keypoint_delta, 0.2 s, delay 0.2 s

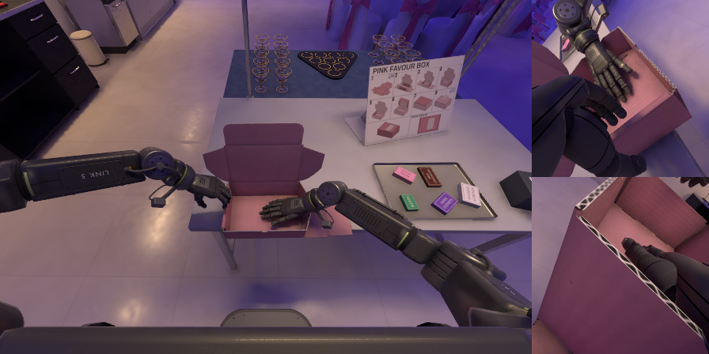R 70 652 301, -12 99 -8, -99 -11 13, 25, tips 47 87 63, 22 120 81, 4 129 85, -15 121 82, -33 103 72. L -149 529 298, 1 100 0, -100 1 -5, 44, tips 12 -11 105, 17 -67 105, 4 -67 105, -11 -68 102, -23 -69 92. Base. Head 0 53. Camera 1415, 0 80 60, 100 0 0

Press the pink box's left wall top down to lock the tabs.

R497509501499498496527505492t501500500i500501500m499474519r500498503 L501506501505500500496500499t500500500i500500500m500500500r500501500l500500500 B500500500
